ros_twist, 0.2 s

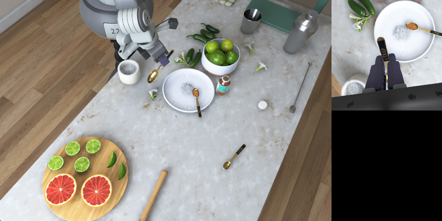R 452 120 166, -7 38 -92, 94 33 6, 10. Camera 997 1 839, -46 11 -88, 22 98 1

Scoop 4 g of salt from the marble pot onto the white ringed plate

twist: {linear: {x: -0.158, y: -0.153, z: 0.029}, angular: {x: 0.61, y: 0.28, z: -0.36}}
gripper: {position: 0.000}
